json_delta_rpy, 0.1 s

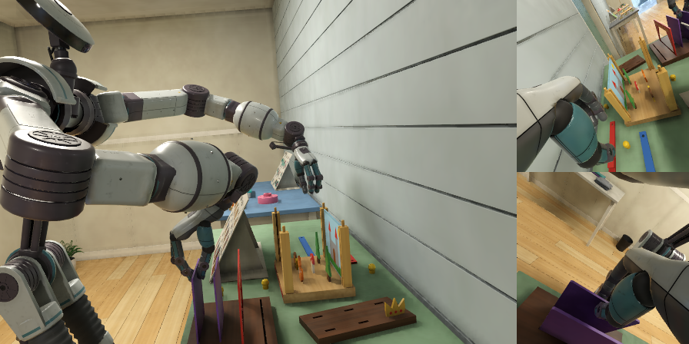R 421 -280 925, 0 0 -100, -100 0 0, 0, tips 21 47 153, 29 67 154, 6 67 155. L 795 296 1004, 4 -13 -99, -30 94 -14, 44, tips 21 -25 153, 29 -90 154, 6 -90 154. Base. Camera 555 -1224 1252, 4 99 -11, 100 -5 -9

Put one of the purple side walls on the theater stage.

{"right": {"position": {"x": -0.2, "y": 0.1, "z": 7.4}}}
